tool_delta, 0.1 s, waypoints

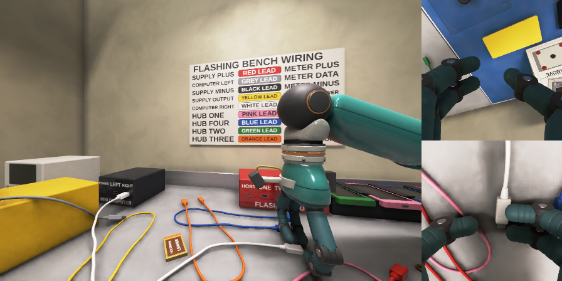R 147 181 226, 0 100 0, 11 0 99, 25, tips 0 -21 129, 12 20 130, -12 21 131. L -495 -46 -59, -16 98 13, -62 0 -78, 24, tips 0 21 146, 12 -20 147, -12 -20 147. Base. Head -25 0. Camera 188, 0 0 100, 100 0 0

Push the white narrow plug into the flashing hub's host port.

R500503502500500500501t500500501i500501501m500500500 L500500500500500500499t500500500i500501500m500500500 B500500500 E499500
